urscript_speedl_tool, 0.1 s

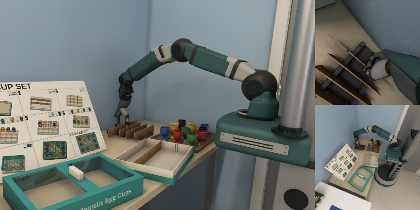R -128 322 1225, 54 80 -27, -71 60 36, 0, tips 19 56 117, 24 62 98, 4 68 105. Base. Camera 354, 1 16 99, 100 -6 0

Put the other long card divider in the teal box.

speedl(in_tool([-0.005, -0.049, -0.067, 0.00, 0.00, 0.00]), a=5)
rq_move(255)
set_thumb([0.000, 0.000, 0.000])
set_index([0.000, 0.000, 0.000])
set_middle([0.000, 0.000, 0.000])
set_base([0.000, 0.000, 0.00])
